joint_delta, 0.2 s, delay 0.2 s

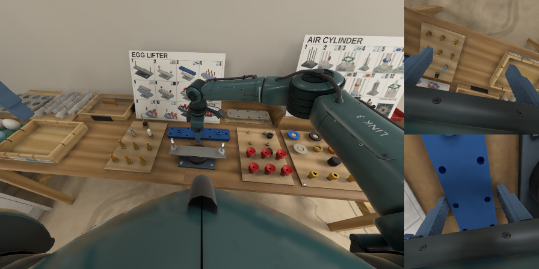R joints 89 4 -107 68 96 -74 -23, 511 14 7, 0 0 -100, -100 7 0, 73. L joints 15 115 12 117 125 -101 30, 294 376 304, 0 0 -100, 0 100 0, 110. Torso joints 319. Base. Head 0 49. Camera 107 0 456, 66 0 -75, 0 -100 0

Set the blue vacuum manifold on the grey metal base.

R500500500500500500500478
